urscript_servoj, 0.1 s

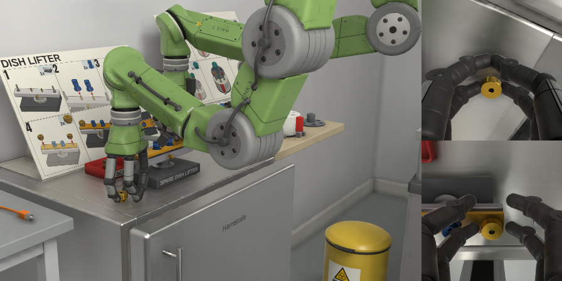R joints -11 -8 74 35 135 127 -120, 527 -116 90, 0 -1 -100, -8 -100 1, 32, tips 18 -24 146, 18 24 146, -18 24 146, -18 -23 147. L joints -11 10 4 96 124 143 59, 480 120 17, 0 -1 -100, -25 97 -1, 0, tips 18 4 145, 18 -6 146, -18 -17 146, -18 17 146. Torso joints 781. Base. Camera -214 927 422, 51 -82 -27, -85 -53 1
servoj([-0.1834, -0.1335, 1.2976, 0.6066, 2.3517, 2.2125, -2.0961]) # right
rq_move(190) # right
set_thumb([0.018, -0.024, 0.146]) # right
set_index([0.018, 0.024, 0.146]) # right
set_middle([-0.018, 0.024, 0.146]) # right
set_ring([-0.018, -0.023, 0.147]) # right
servoj([-0.1886, 0.1788, 0.0709, 1.6759, 2.1713, 2.4891, 1.0367]) # left
rq_move(255) # left
set_thumb([0.018, 0.004, 0.145]) # left
set_index([0.018, -0.006, 0.146]) # left
set_middle([-0.018, -0.017, 0.146]) # left
set_ring([-0.018, 0.017, 0.146]) # left
set_torso([0.781])
set_base([0.000, 0.000, 0.0000])

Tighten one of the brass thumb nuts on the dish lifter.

servoj([-0.1939, -0.1414, 1.3285, 0.5680, 2.3737, 2.1842, -2.3594]) # right
set_ring([-0.018, -0.024, 0.147]) # right
set_thumb([0.018, -0.011, 0.137]) # left
set_index([0.018, 0.017, 0.133]) # left
set_middle([-0.018, 0.007, 0.135]) # left
set_ring([-0.018, -0.007, 0.135]) # left
set_base([0.000, 0.000, -0.0001])
